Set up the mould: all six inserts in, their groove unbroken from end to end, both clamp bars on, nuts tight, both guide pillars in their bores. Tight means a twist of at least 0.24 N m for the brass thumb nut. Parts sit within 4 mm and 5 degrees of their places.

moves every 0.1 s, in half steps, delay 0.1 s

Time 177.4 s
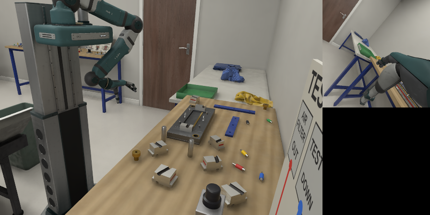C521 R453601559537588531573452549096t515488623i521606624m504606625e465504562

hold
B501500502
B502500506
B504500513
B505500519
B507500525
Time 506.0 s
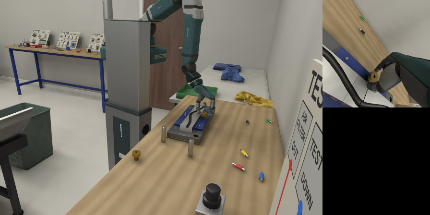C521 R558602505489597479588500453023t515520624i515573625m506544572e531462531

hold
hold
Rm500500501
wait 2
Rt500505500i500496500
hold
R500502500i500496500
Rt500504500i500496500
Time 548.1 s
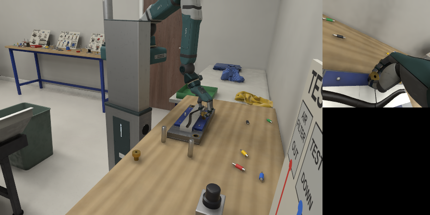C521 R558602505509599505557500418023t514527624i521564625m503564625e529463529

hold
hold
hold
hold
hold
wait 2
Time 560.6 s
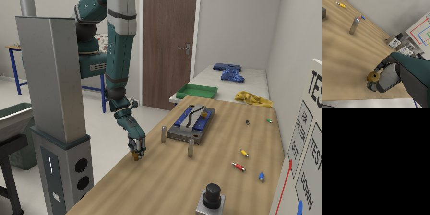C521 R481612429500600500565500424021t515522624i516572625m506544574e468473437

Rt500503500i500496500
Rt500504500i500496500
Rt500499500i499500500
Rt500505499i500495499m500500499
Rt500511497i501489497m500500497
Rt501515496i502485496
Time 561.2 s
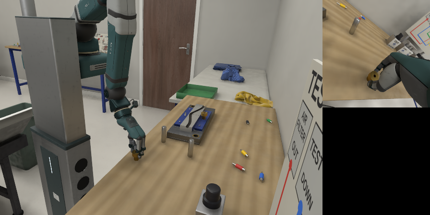C521 R481612429500600500565500424016t515525624i515568625m506544574e468472437

Rm500500497
Rt501515496i502485496m500500497
Rm500500497
Rm500500497
Rm500500497
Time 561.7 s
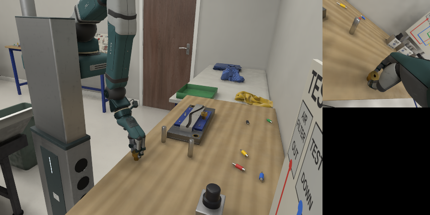C521 R481612429500600500565500424014t515527624i515567625m506544569e468473437

hold
R501490502m500500497
R502476501
R507456504500498500500
R511438510500496500500m500501498
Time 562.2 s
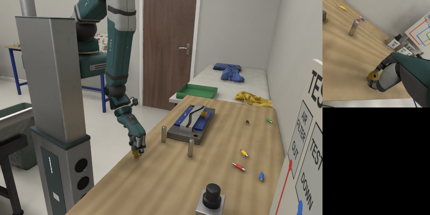C521 R481609429500600500565500424014t515527624i515567625m506544565e468470438

R520432520500492500500
R531436529500486500500
R539444537500484500500
R545454544500482500500
R548464549500480500500
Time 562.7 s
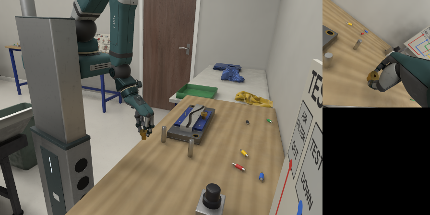C521 R488592436500600500573500432015t515527624i515567625m506545563e465453451

R550472555500478500500
R549480559502478499500
R550488563502478499500
R552494563502478499500
R553498560500478500500
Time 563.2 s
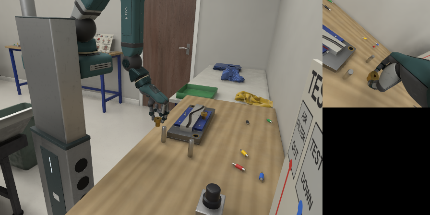C521 R501587451500600500586500448015t515527624i515567625m506545563e468446465

R551502561499478498500
R548502564499478498500
R549502566500478500500
R547502568502478499500
R546500571502480499500
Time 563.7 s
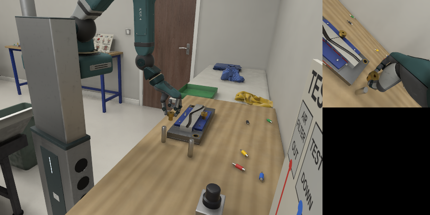C521 R515587467500600499595500467015t515527624i515567625m506545563e474447475

R543500569502480499500
R541500570500480500500
R538498573500480500500
R532498574502480499500
R528500573502482499500
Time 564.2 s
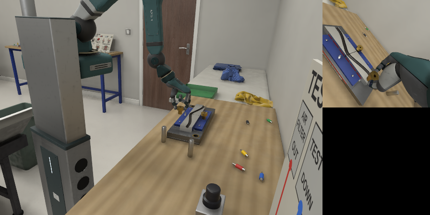C521 R526587485500600500599500486015t515527624i515567625m506545563e479448487

R525502572499482498500
R524506574499482498500
R524512574500482500500
R521520573500482500500
R517524564500486500500
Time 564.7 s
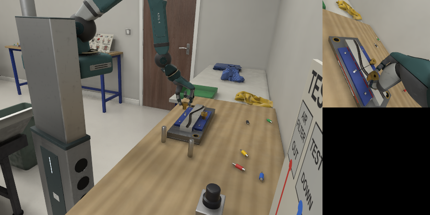C521 R533589504500600499600500504015t515527624i515567625m506545563e482451498

R513522550502490499500
R507516535502492499500
R504508522
R501502510
R499500504
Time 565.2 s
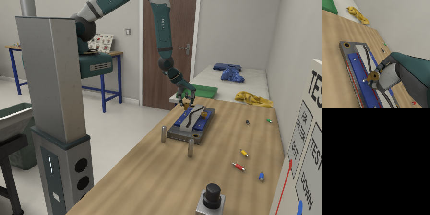C521 R535594514500600500599500511015t515527624i515567625m506545563e486456504

hold
hold
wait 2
R500502500
R500504500
R500506500
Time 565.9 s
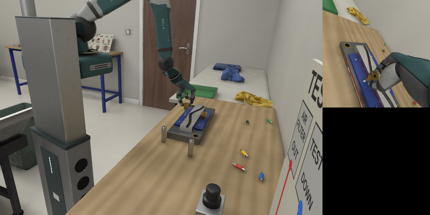C521 R535595514500600500599500511015t515527624i515567625m506545563e486456505

R500506500
R500508500
R498510501
R498508501
R500506500
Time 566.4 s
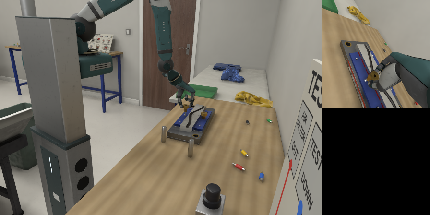C521 R535597514500600500599500511015t515527624i515567625m506545563e487458505

hold
R500502500
hold
Rt500514497
hold
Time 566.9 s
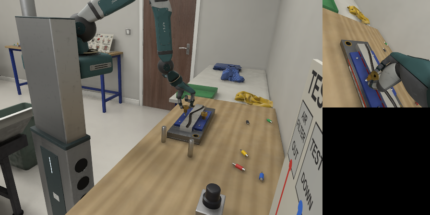C521 R535598514500600500599500511015t515527624i515567625m506545563e488459505

hold
hold
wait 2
R502500501
R502502501
R500502500
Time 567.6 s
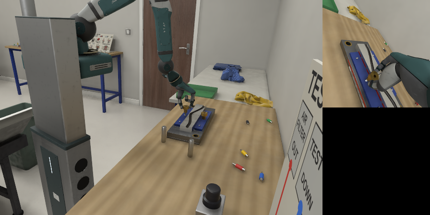C521 R535598514500600500599500511015t515526624i515567625m506545563e488459505

R500502500
R500504500
R500504500
R500502500
R500502500
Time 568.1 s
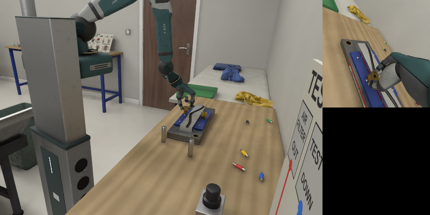C521 R535599514500600500599500511015t515526624i515567625m506545563e489460505

R500504500
R500504500
R500504500
R500504500
R500504500
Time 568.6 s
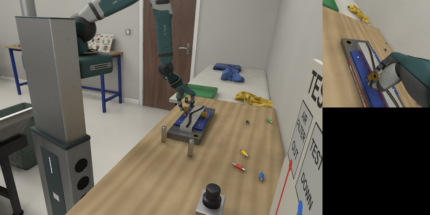C521 R535600514500600500599500511015t515526624i515567625m506545563e489461505

R499504498
R499504498
hold
R498502501
R500504500
R500500500
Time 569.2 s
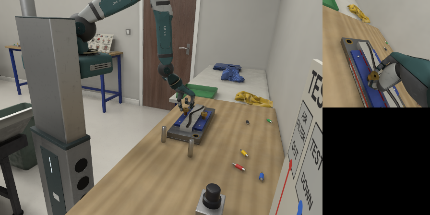C521 R535601514500600500599500511015t515526624i515567625m506545563e490462505

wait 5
Rt501512497i501488497
Rt500503499i500497499m500500501
Rt500495500i500505500m500500502
Rt497496500i503504500m500500503
Rt491499500i509501500m500500503
Rt485504500i515496500
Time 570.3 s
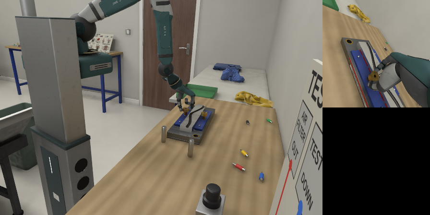C521 R535601514500600500599500511020t514523624i516571625m506545565e490462505

Rt484508500i515492500m500500502
R500498500500498500500t490509500i509492500
Rt500510500i501491499m500500502
R500500500500500500500t508512500i495489498
Rt510512499i493488497
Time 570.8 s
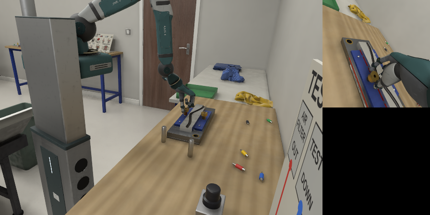C521 R535601514500600500599500512007t497532625i532562625m506545568e490462505

Rt511507500i494492498
Rt511506499i494492497
Rt512506499i493493497
Rt512507498i492493496m500500501
R498500501t513508498i492493497
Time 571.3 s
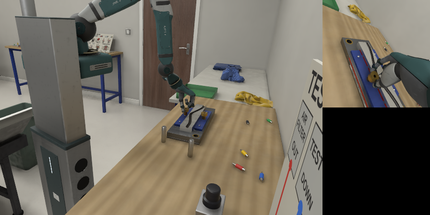C521 R535601514500600500599500512007t501531625i529562625m506545569e490462505

Rt514509497i492492496
Rt514511497i493490497
Rt512512497i495489497
hold
Rt504498500i498501500
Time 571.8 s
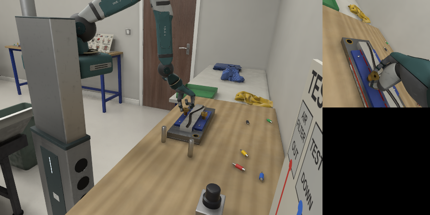C521 R535601514500600500599500512014t513527625i516568625m506545570e490462505

Rt503495500i499504500
Rt501495500
Rt494498499i506502499
Rt486502500i513498500
Rt482507500i517493500
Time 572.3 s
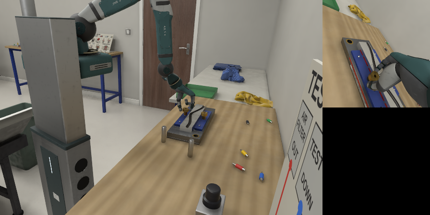C521 R535601514500600500599500512021t515522625i516571625m506545570e490462505

Rt486509500i513491500
Rt495510499i504491499
Rt504512499i496489498
Rt509512499i493488497
Rt511507500i494491498
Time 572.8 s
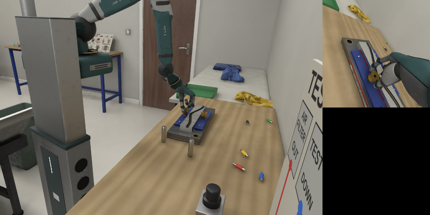C521 R535601514500600500599500512005t498533624i532561625m506545570e490462505

hold
Rt511506499i494493497
Rt512507498i493493496
Rt513508498i492493496
Rt513509497i491492496
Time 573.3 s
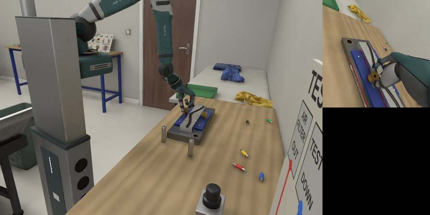C521 R535601514500600500599500512008t502530625i528563625m506545570e490462505

Rt513510497i492491497
Rt512512497i494489497
hold
Rt504500499i497500500
Rt502497499i498503500
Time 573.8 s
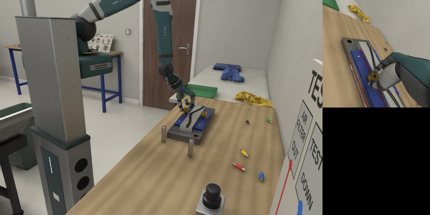C521 R535601514500600500599500512015t514526625i516567625m506545570e490462505

Rt502496500i499504500
Rt497497500i503503500
Rt489500500i510500500
Rt483505500i516495500
Rt483509500i515492500
